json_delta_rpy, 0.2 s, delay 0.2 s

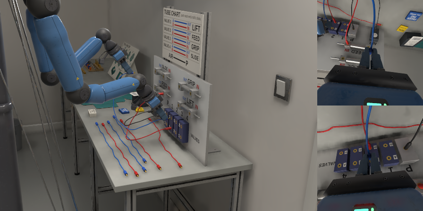R 610 -40 126, 57 0 -82, 0 100 0, 10. L 508 199 307, 58 -1 -82, 1 100 0, 11. Base. Camera -19 -1608 734, 34 89 -31, 94 -35 2

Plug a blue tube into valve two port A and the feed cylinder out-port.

{"right": {"position": {"x": 6.6, "y": -0.6, "z": -0.3}, "grip": 0.00}, "left": {"grip": 0.00}}
